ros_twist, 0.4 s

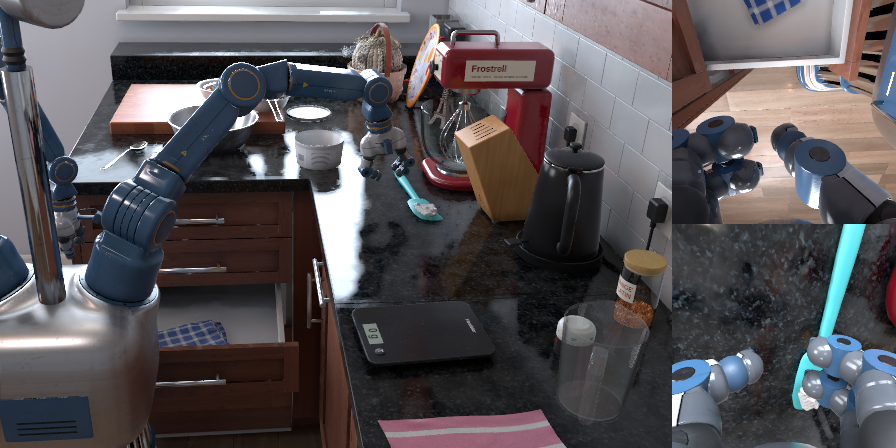R 316 -716 984, 9 -21 -97, 16 -96 23, 30, tips 0 -27 108, 15 26 109, -15 26 109. L 339 49 781, 0 0 -100, -100 0 0, 7, tips 0 2 115, 15 -28 96, -15 -28 95. Camera -1348 -396 1664, 89 -11 -44, -11 -99 3

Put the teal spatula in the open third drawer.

right_twist: {linear: {x: -0.010, y: -0.110, z: -0.015}, angular: {x: 0.04, y: -0.10, z: -0.21}}
right_gripper: {position: 0.030}
right_thumb: {thumb_x: 0.000, thumb_y: 0.000, thumb_z: 0.000}
right_index: {index_x: 0.000, index_y: 0.000, index_z: 0.000}
right_middle: {middle_x: 0.000, middle_y: 0.000, middle_z: 0.000}
left_twist: {linear: {x: 0.000, y: 0.000, z: 0.000}, angular: {x: 0.00, y: 0.00, z: 0.00}}
left_gripper: {position: 0.007}
left_thumb: {thumb_x: 0.000, thumb_y: 0.000, thumb_z: 0.000}
left_index: {index_x: 0.000, index_y: 0.000, index_z: 0.000}
left_middle: {middle_x: 0.000, middle_y: 0.000, middle_z: 0.000}
